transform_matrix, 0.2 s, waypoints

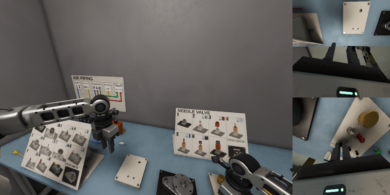R 481 -121 38, 0 0 -100, 85 -53 0, 9. L 328 357 213, 0 0 -100, 0 -100 0, 35. Base. Camera 121 46 563, 82 47 -33, 49 -87 0
right matrix: 0.531 0.847 0.000 0.481 0.847 -0.531 -0.004 -0.121 -0.003 0.002 -1.000 0.038; gripper: 0.009
left matrix: 1.000 0.000 0.002 0.328 0.000 -1.000 -0.004 0.357 0.002 0.004 -1.000 0.213; gripper: 0.035
base: 0.000 0.000 0.000

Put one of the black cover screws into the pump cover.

right matrix: 0.464 0.886 -0.001 0.482 0.886 -0.464 0.004 -0.117 0.003 -0.003 -1.000 0.085; gripper: 0.000
left matrix: 1.000 -0.002 -0.001 0.328 -0.002 -1.000 -0.003 0.357 -0.001 0.003 -1.000 0.213
